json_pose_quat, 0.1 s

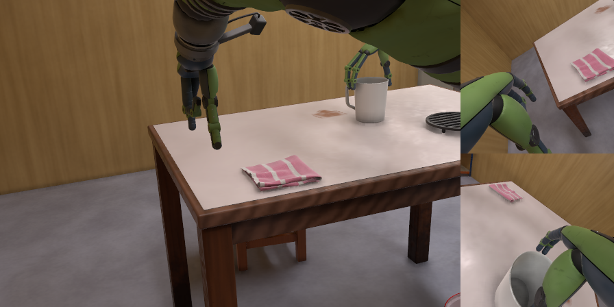R 526 -666 114, 6 6 -100, 64 77 8, 118, tips 15 -28 141, 23 110 143, 6 110 144. L 605 184 212, 0 0 -100, -77 64 0, 74, tips 15 21 143, 15 -103 143, 6 -33 81. Camera 176 857 452, 46 -82 -33, -88 -47 -7
{"right": {"position": [0.526, -0.666, 0.114], "rotation": [0.015, 0.340, 0.939, 0.040], "gripper": 0.118, "thumb": [0.015, -0.028, 0.141], "index": [0.023, 0.110, 0.143], "middle": [0.006, 0.110, 0.144]}, "left": {"position": [0.605, 0.184, 0.212], "rotation": [0.000, 0.424, -0.905, -0.002], "gripper": 0.074, "thumb": [0.015, 0.021, 0.143], "index": [0.015, -0.103, 0.143], "middle": [0.006, -0.033, 0.081]}}

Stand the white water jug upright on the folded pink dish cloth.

{"right": {"gripper": 0.101, "thumb": [0.015, -0.013, 0.144], "index": [0.023, 0.098, 0.143], "middle": [0.006, 0.100, 0.144]}}
